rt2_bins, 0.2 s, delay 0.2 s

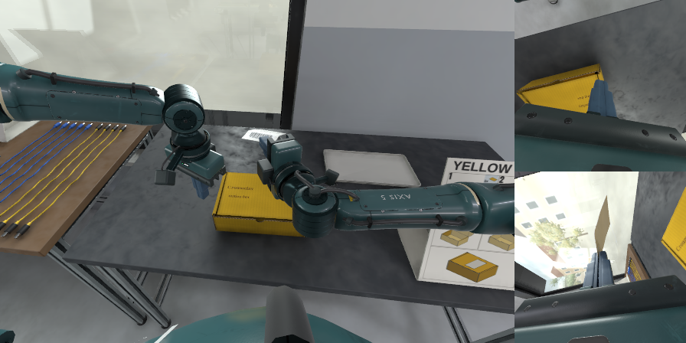R 516 31 282, 91 41 -9, -8 -4 -100, 0. L 442 164 190, 4 2 -100, 44 90 4, 0. Base. Head 6 43. Camera 112 8 575, 73 7 -68, 10 -100 0

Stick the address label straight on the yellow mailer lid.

0 118 119 89 136 129 146 255 158 100 125 135 121 75 254 128 128 128 128 128
